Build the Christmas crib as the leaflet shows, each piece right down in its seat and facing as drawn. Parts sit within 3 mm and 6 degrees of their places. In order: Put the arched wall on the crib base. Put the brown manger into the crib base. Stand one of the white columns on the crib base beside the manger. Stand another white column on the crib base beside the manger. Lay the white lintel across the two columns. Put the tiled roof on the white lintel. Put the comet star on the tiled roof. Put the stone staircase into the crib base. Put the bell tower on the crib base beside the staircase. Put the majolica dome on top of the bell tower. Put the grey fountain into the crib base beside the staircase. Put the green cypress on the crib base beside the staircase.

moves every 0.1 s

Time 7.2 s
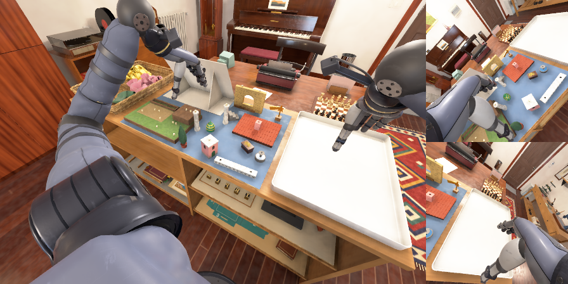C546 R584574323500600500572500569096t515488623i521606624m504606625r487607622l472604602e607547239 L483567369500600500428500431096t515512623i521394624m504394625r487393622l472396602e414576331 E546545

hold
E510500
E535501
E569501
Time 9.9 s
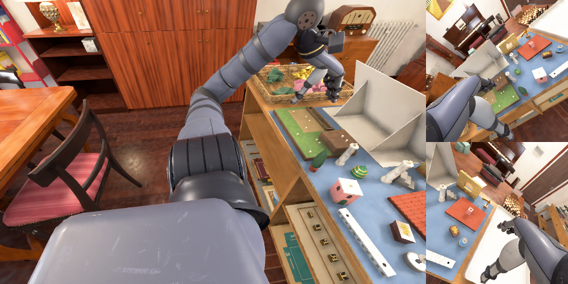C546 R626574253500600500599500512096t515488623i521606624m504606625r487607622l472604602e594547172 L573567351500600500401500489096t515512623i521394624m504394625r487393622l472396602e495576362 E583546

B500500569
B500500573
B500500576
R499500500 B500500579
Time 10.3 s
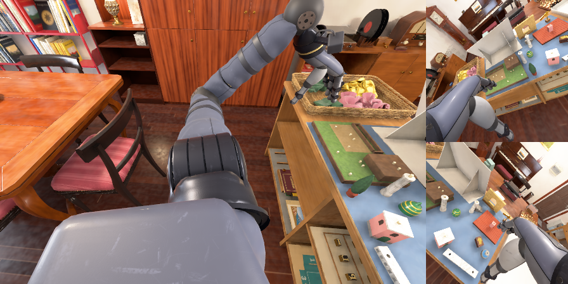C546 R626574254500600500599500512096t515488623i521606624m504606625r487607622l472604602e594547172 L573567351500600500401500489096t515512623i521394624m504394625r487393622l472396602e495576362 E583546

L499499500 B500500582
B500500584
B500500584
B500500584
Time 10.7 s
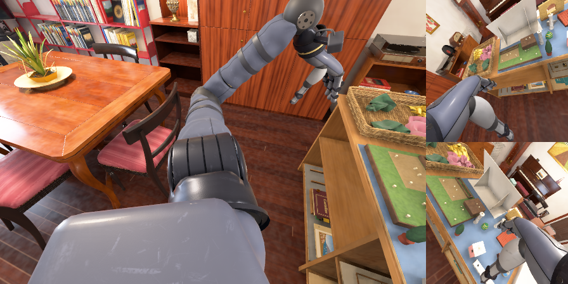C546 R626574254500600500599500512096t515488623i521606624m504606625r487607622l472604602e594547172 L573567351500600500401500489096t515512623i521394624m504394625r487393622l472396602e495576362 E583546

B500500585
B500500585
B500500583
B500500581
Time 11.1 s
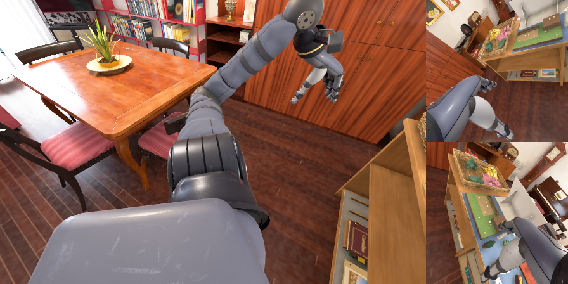C546 R626574254500600500599500512096t515488623i521606624m504606625r487607622l472604602e594547172 L573567351500600500401500489096t515512623i521394624m504394625r487393622l472396602e495576362 E583546

B500500579
B500500576
B500500572
L500500499 B500500569
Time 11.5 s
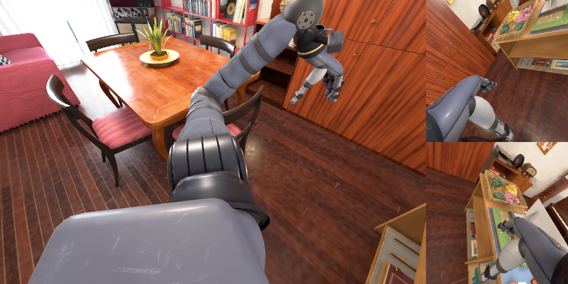C546 R626574254500600500599500512096t515488623i521606624m504606625r487607622l472604602e594547172 L573567351500600500401500489096t515512623i521394624m504394625r487393622l472396602e495576362 E583546

B500500565
R500500499 B500500560
B500500554
B500500548
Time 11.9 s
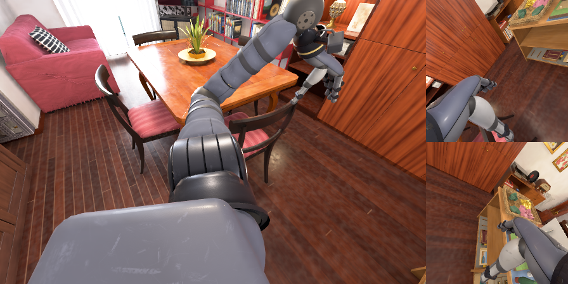C546 R626574254500600500599500512096t515488623i521606624m504606625r487607622l472604602e594547172 L573567351500600500401500489096t515512623i521394624m504394625r487393622l472396602e495576362 E583546

B500500543
R500500498 L501499499 B500500537
B500500531
B500500524
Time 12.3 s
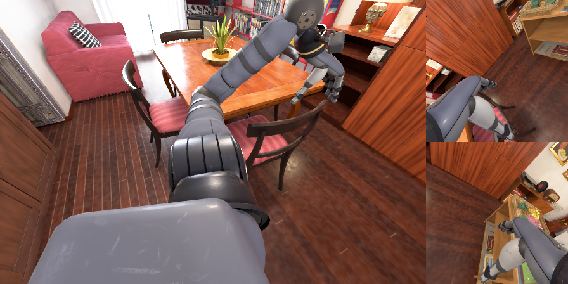C546 R626574253500600500599500512096t515488623i521606624m504606625r487607622l472604602e594547172 L573567351500600500401500489096t515512623i521394624m504394625r487393622l472396602e495576362 E583546

L500500499 B500500517
R501500499 L501500498 B500500510
hold
B505500501
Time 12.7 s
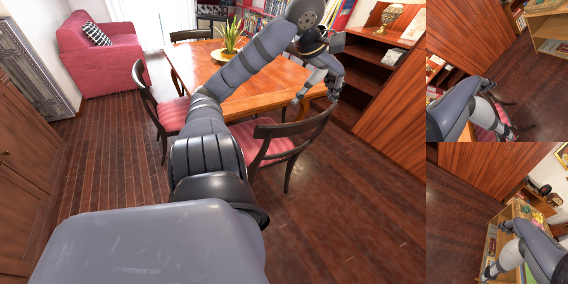C546 R626574253500600500599500512096t515488623i521606624m504606625r487607622l472604602e594547172 L573567350500600500401500489096t515512623i521394624m504394625r487393622l472396602e495575362 E583546

B514500500
B523500499
R504502500 B532500499
B540500499
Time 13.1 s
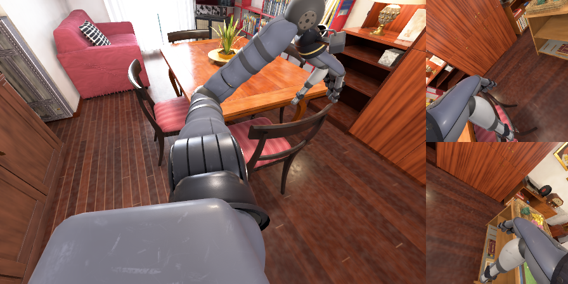C546 R626574253500600500599500512096t515488623i521606624m504606625r487607622l472604602e594547172 L573567350500600500401500489096t515512623i521394624m504394625r487393622l472396602e496575362 E583546

B548500500
B554500500
B559500500
B564500500
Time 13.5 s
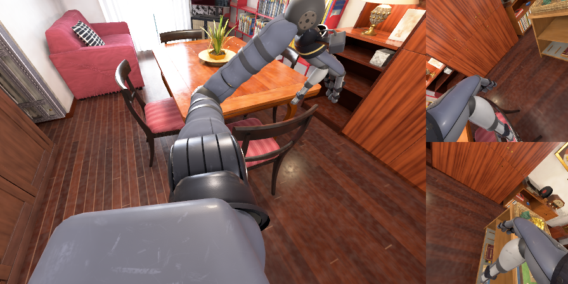C546 R626574253500600500599500512096t515488623i521606624m504606625r487607622l472604602e594547172 L573567350500600500401500489096t515512623i521394624m504394625r487393622l472396602e496575362 E583546

B567500500
B569500500
R500500500 B570500500
B569500500
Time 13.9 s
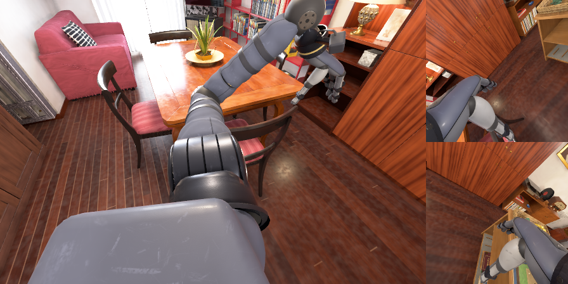C546 R626574253500600500599500512096t515488623i521606624m504606625r487607622l472604602e594547172 L573567350500600500401500489096t515512623i521394624m504394625r487393622l472396602e495575362 E583546

B567500500
B564500500
B560500500
B555500500
